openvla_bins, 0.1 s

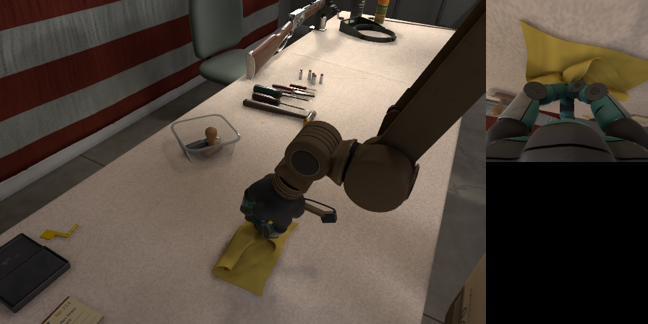R 36 114 707, -33 61 72, -68 38 -63, 1, tips 0 -11 112, 9 5 114, -10 6 115. Camera 1297, 3 -80 -60

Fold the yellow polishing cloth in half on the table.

125 125 123 134 138 129 0 128 128 128 128 128 128 128 128 128
